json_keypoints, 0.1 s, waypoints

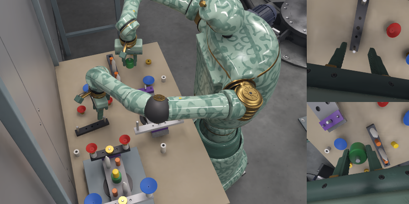R 436 -123 185, 1 -1 -100, 99 -14 1, 35. L 596 50 96, 14 4 -99, 25 -97 0, 48. Base. Camera 503 857 1223, -10 -59 -80, -99 16 1
{"right": {"points": [435.4, -120.9, 304.7, 409.1, -118.8, 184.5, 463.1, -126.3, 184.9]}, "left": {"points": [579.6, 45.4, 214.3, 604.4, 17.0, 95.4, 587.4, 82.9, 95.6]}, "base": [0.0, 0.0, 0.000]}

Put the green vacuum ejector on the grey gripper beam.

{"right": {"points": [413.3, -62.8, 298.7, 391.2, -60.3, 178.7, 435.6, -66.4, 178.7]}, "left": {"points": [605.3, 57.3, 197.4, 634.5, 30.3, 79.2, 616.3, 95.8, 79.3]}, "base": [0.3, -0.1, 0.000]}
